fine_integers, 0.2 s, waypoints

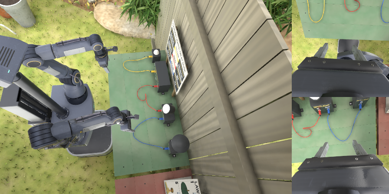R 461 -159 261, 38 1 -93, 2 -100 0, 79. L 325 222 331, 13 -1 -99, 0 -100 1, 80. Base. Camera 471 -425 1315, 8 38 -92, 100 -9 5
46106,-15894,26098,-30750,-249,-6018,7942,32531,22169,33129,31294,18,2042,7974,0,0,0

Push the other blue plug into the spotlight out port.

43726,-17003,28056,-30957,-141,-5493,7942,32496,22153,33155,31294,19,2063,7973,-10,0,0
